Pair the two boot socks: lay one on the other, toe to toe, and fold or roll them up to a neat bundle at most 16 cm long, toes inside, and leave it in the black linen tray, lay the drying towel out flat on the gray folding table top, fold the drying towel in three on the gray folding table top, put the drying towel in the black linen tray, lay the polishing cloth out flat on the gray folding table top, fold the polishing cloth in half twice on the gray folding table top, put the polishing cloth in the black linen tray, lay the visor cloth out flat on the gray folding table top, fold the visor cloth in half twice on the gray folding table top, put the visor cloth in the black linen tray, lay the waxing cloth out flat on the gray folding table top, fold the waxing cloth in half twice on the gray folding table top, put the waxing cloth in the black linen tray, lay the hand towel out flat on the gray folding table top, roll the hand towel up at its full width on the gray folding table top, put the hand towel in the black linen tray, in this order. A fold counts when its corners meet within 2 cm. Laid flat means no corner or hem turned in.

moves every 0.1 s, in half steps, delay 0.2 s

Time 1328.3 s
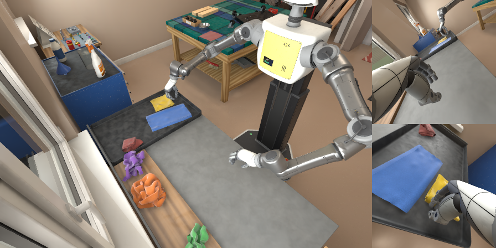C547 R462757566525596510414526456012t516537634i525565635m506565635r489567631e537700631 L552741406477596516576528441035t514475634i524424635m506423635r489423632e657665382

R498502499
R497504498
R495506497
R497504498
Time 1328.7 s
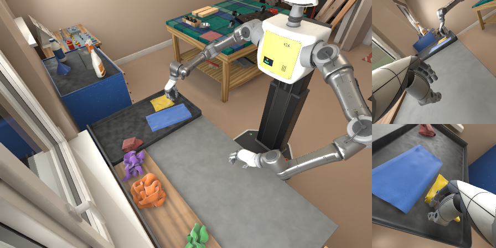C547 R461757565525596510414526456014t516535634i525566635m506566635r489567631e537700630 L552741406477596516576528441035t514475634i524424635m506423635r489423632e657665382

R496504499
R496504499
R497504498
R497504498
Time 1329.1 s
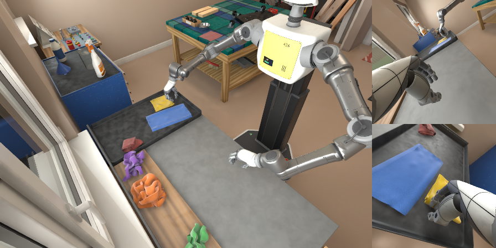C547 R460759565525596510414526456014t516535634i525566635m506566635r489567631e536701629 L552741406477596516576528441035t514475634i524424635m506423635r489423632e657665382

R495504497
R495504497
R495504497
R495504497
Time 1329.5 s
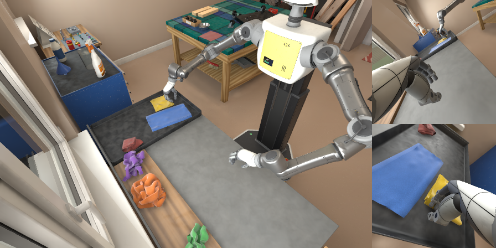C547 R458760564525596510414526456014t516535634i525566635m506566635r489567631e535701628 L552741406477596516576528441035t514475634i524424635m506423635r489423632e657665382

R495504497
R495502497
R495500497
R497500498
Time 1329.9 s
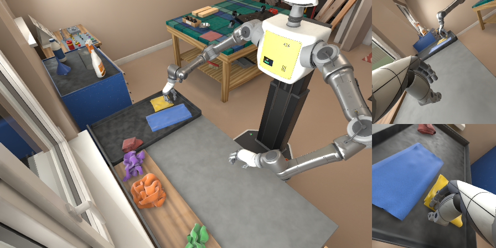C547 R457761563525596510414526456014t516535634i525566635m506566635r489567631e534702626 L552741406477596516576528441035t514475634i524424635m506423635r489423632e657665382

R498500499
R500500500
hold
hold
